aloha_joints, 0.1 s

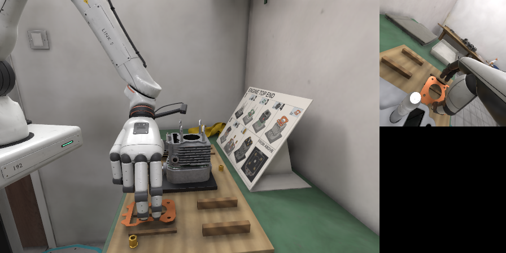R joints -17 26 127 -82 60 127, 524 -34 854, 4 -14 -99, 30 -94 15, 84, tips 21 14 177, 34 119 178, 9 119 178, -14 57 94, -30 56 84. Torso joints 548. Base. Camera 686 -410 1144, -18 94 -28, 98 18 -1
[-0.299, 0.448, 2.220, -1.433, 1.047, 2.224, 0.61, 0.021, 0.014, 0.177, 0.034, 0.119, 0.178, 0.009, 0.119, 0.178, -0.014, 0.057, 0.094, -0.030, 0.056, 0.084, 0.548, 0.000, 0.000, 0.000]

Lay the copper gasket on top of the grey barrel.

[-0.300, 0.474, 2.216, -1.448, 1.035, 2.256, 0.62, 0.021, 0.013, 0.177, 0.034, 0.119, 0.178, 0.009, 0.119, 0.178, -0.014, 0.057, 0.093, -0.029, 0.056, 0.085, 0.549, 0.000, 0.000, 0.000]
